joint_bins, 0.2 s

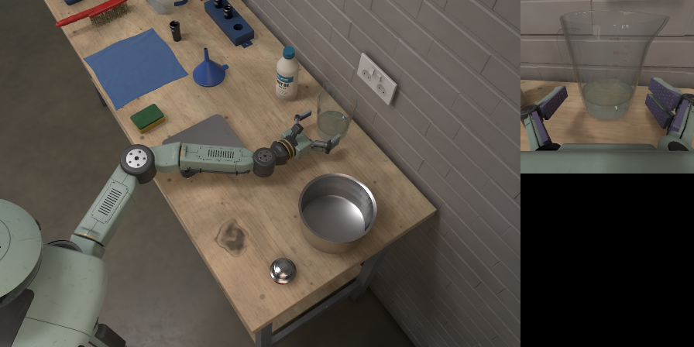R joints 6 98 97 75 -12 -41 88, 862 -578 957, 77 -63 -9, -63 -77 0, 120. Torso joints 539. Camera -87 -581 2198, 51 11 -86, 21 -98 -1

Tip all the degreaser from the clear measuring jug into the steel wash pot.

129 128 128 126 126 128 129 255 128
